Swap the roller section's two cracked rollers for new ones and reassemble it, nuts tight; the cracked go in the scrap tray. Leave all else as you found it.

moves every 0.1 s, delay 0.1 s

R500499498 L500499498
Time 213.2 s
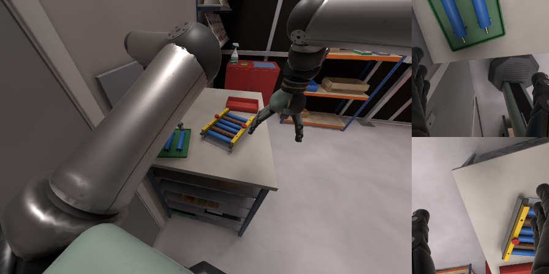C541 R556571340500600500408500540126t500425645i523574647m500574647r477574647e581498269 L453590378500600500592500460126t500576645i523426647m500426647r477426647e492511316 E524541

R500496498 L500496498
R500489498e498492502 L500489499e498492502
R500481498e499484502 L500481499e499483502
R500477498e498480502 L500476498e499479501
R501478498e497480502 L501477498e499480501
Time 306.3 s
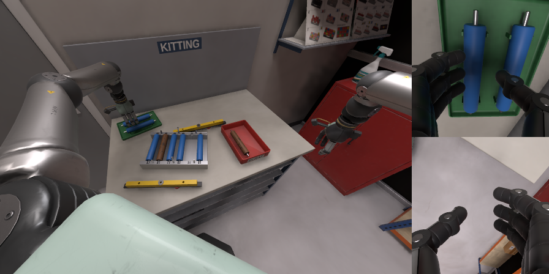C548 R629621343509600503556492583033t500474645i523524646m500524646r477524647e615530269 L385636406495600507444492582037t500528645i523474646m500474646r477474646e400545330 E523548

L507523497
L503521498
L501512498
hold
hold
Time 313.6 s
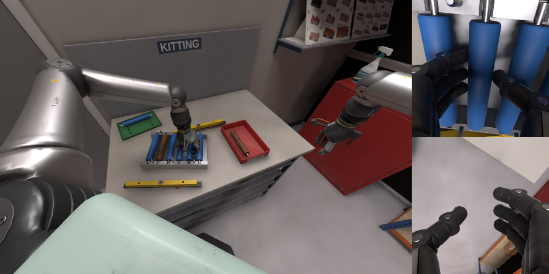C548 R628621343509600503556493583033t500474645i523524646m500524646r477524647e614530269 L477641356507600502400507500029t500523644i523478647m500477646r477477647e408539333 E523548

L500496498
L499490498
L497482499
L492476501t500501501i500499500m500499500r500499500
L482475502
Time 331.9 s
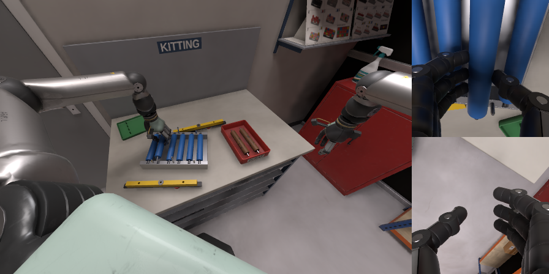C548 R628621343509600503556493583033t500474645i523524646m500524646r477524647e615530269 L440634365506600500400506500025t500522644i523480646m500480646r477480646e384542317 E523548

L500502498
L501498498
hold
L500499499
L499504500499499500500
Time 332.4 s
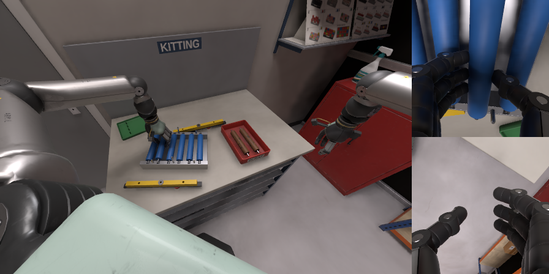C548 R628621343509600503556493583033t500474645i523524646m500524646r477524647e615530269 L440636365507600500400507500025t500522644i523480646m500480646r477480646e384543317 E523548

L499510500
L499511499499500500500
L499509498
L500505498
hold
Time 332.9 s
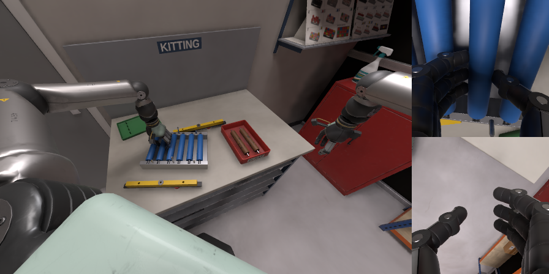C548 R628621343509600503556493583033t500474645i523524646m500524646r477524647e615531269 L439641365507600499400507500025t500522644i523480646m500480646r477480646e385544318 E523548

hold
hold
R500511501 L500500499t500475489i500514495m500514495r500514495
R500522503 L500499499t500491498i500505499m500505499r500505499
R501527503 Lt500501500i500499500m500499500r500499500
R502524502 L500498499
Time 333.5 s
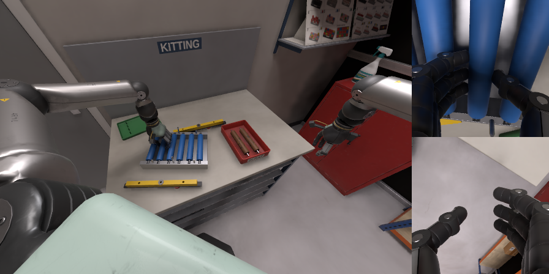C548 R628626344509600503556493583033t500474645i523524646m500524646r477524647e614534271 L440641365507600499400507500025t500522644i523479646m500479646r477479646e385544318 E523548

R501514500 L500497499i500499500m500499500r500499500
L500497499t500500499
hold
L500496498
L500490498
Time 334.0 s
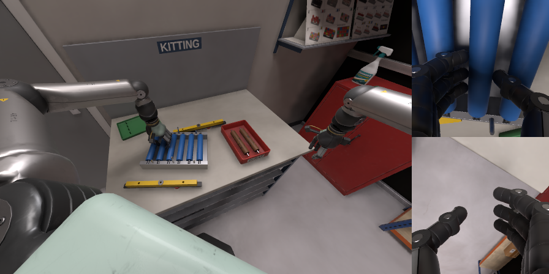C548 R629632345509600503556493583033t500474645i523524646m500524646r477524647e613538272 L439641365507600499400507500029t500524644i523478647m500478647r477478647e385544318 E523548

L502483498
L506479496500503500500t500500501i500499500m500499500r500499500
L512478492500507500500t500501501
L524482485501517500500i500498500e511487508
L535487479501527500500t500501501i500499500m500499500r500499500e516488513
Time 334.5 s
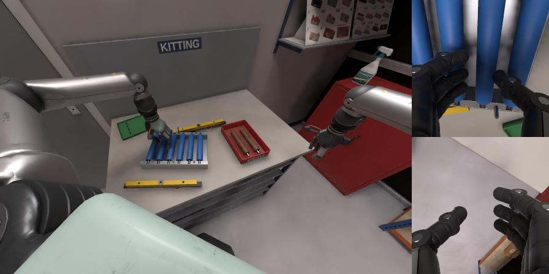C548 R629632345509600503556493583033t500474645i523524646m500524646r477524647e614538272 L442632364507600499400507505030t500524644i523477647m500477647r477477647e384542317 E523548

L543491475501533500500e521489517
L548495472500536500500e527489521
L550496471500537499500e535490523
L552496471501537499500e538489523
L552496470501537499500e542490523
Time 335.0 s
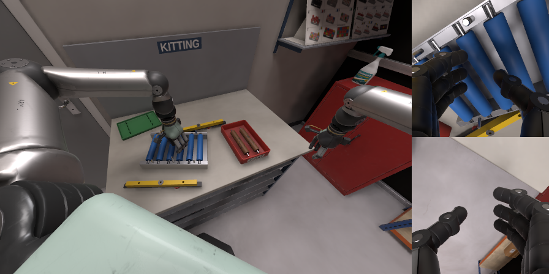C548 R629632345509600503556493583033t500474645i523524646m500524646r477524647e613538272 L462628352506600497417507556031t500525645i523476647m500476647r477476647e396535326 E523548

L550497470500536499500e545491521
L550498471500537498500e548490518
L549498472500536498500e551491515
L549496472500536499500e554491513
L549496472500536499500e556492509
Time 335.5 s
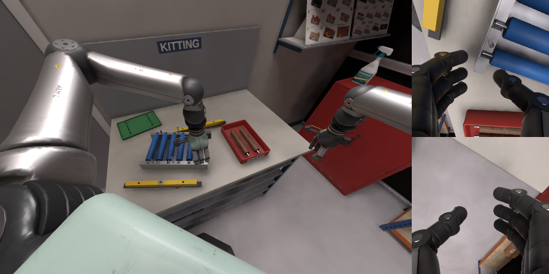C548 R629632345509600503556493583033t500474645i523524646m500524646r477524647e613538272 L493627335504600494481507598032t500525645i523476647m500476647r477476647e421529337 E523548

L549497473499536498500e556495505
L550497474499537498500e557494501
R499499499 L550496473499536498500
L546496474500534499500
L537500479500530499500
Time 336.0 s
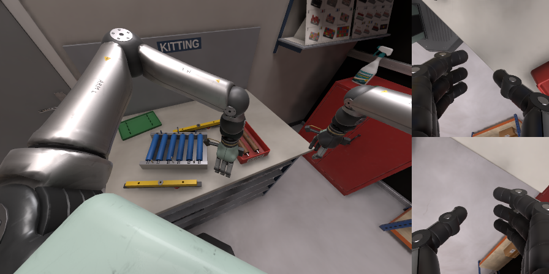C548 R629632345509600503556493583033t500474645i523524646m500524646r477524647e613538272 L521625321501600491549508587032t500525645i523476647m500476647r477476647e453525339 E523548

L526507485500523499500
L513516491500513499500
L505520495
L501514497
hold
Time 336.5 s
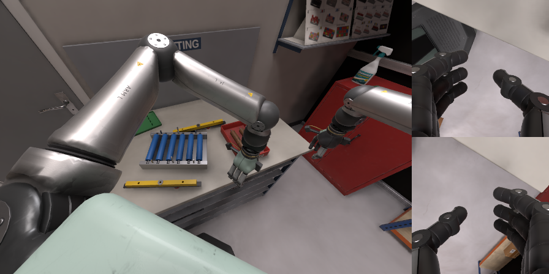C548 R628632345509600503556493583033t500474645i523524646m500524646r477524647e613538273 L534631313498600491576508564032t500525645i523476647m500476647r477476647e470528336 E523548

hold
hold
hold
hold
L497500501
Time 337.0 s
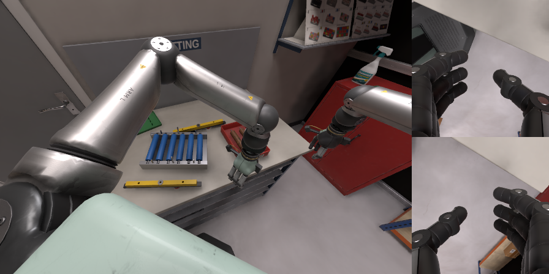C548 R629632345509600503556493583033t500474645i523524646m500524646r477524647e613538272 L534632313498600491576507564032t500525645i523476647m500476647r477476647e470529336 E523548

hold
hold
hold
B500500501
B500500507
B500500517
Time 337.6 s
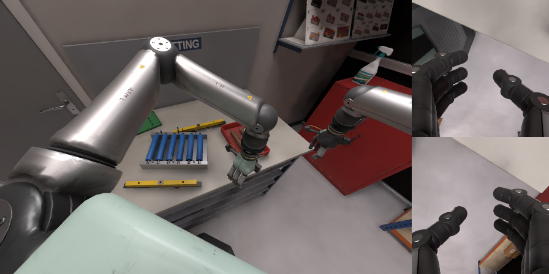C548 R629632345509600503556493583033t500474645i523524646m500524646r477524647e613538272 L534632313498600491576507564032t500525645i523476647m500476647r477476647e470529336 E523548

B500499528
B501499538
B501499548
B501499556
B501499562
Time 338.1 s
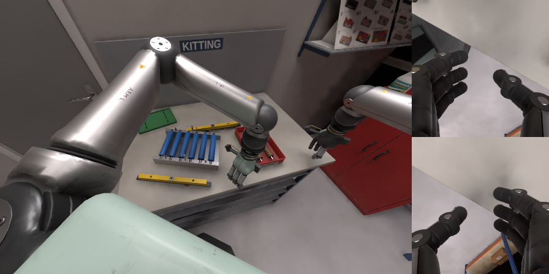C548 R628632345509600503556493583033t500474645i523524646m500524646r477524647e614538270 L534633314498600491576507564032t500525645i523476647m500476647r477476647e472529337 E523548

L498499499 B501499568
B501499574
B501499577
B501499578
B501499578
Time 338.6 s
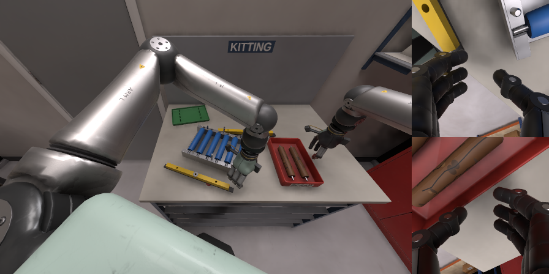C548 R628632345509600503556493583033t500474645i523524646m500524646r477524647e614538269 L534632313498600491576507564032t500525645i523476647m500476647r477476647e473529337 E523548

B501499577
B501499573
B501498569
B501499561
B501499556
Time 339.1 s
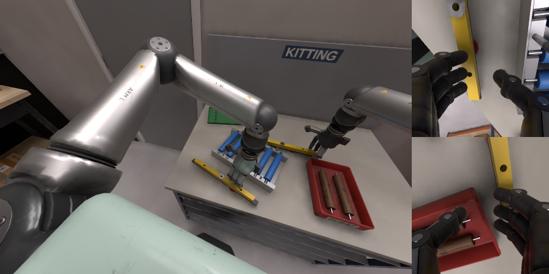C549 R629632345509600503556493583033t500474645i523524646m500524646r477524647e614538269 L534632313498600491576507564032t500525645i523476647m500476647r477476647e473529336 E523548

B501499547
B501499538
B500500527
B500500516
hold
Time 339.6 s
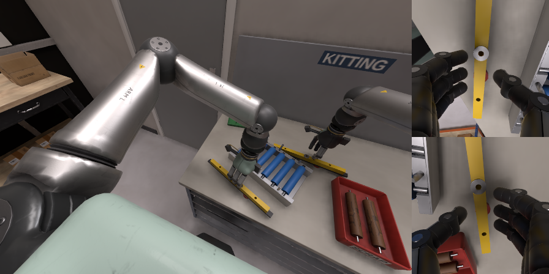C549 R629632345509600503556493583033t500474645i523524646m500524646r477524647e613538272 L534632313498600491576507564032t500525645i523476647m500476647r477476647e470529336 E523548

hold
hold
hold
hold
hold
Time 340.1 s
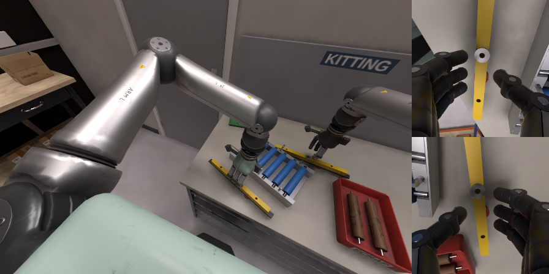C548 R628632345509600503556493583033t500474645i523524646m500524646r477524647e613538272 L534632314498600491576507564032t500525645i523476647m500476647r477476647e470529336 E523548

E490500
E465501
E432502
E400502
E380503
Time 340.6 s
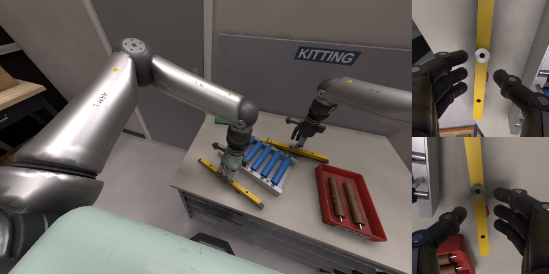C549 R606632366508600504540493591033t500474645i523524646m500524646r477524647e604538292 L518632319500600491564507577032t500525645i523476647m500476647r477476647e452529330 E513548

E377503
E391503
E421502
hold
hold
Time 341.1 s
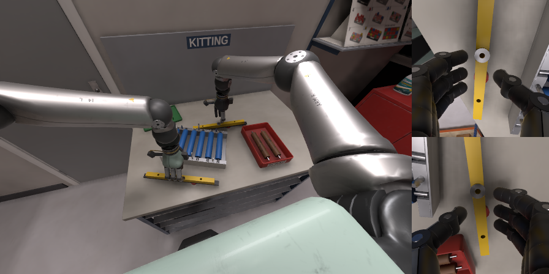C550 R515632404505600508484493598033t500474645i523524646m500524646r477524647e553537340 L467632316505600492512507599032t500525645i523476647m500476647r477476647e405528289 E480549

hold
hold
hold
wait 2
R498510498 L498511499
R495522499500499500500 L496523499500499500500
